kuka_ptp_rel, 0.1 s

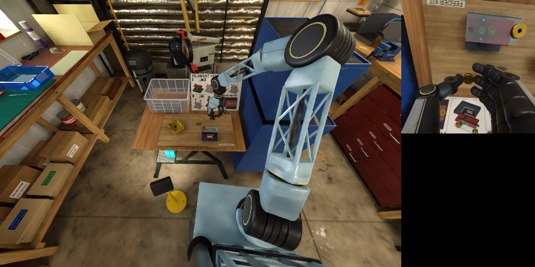R joints 12 44 38 103 -36 46 -53, 702 171 135, 0 0 -100, -12 99 0, 21, tips 0 -22 176, 30 17 177, 0 22 179, -30 18 177. Torso joints 481. Camera 12 211 871, 57 6 -82, 11 -99 0

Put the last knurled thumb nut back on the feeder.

PTP_REL {A1 2.62, A2 -0.31, A3 3.27, A4 1.97, A5 -1.87, A6 0.49, A7 -7.77}
GRIP(6.3)
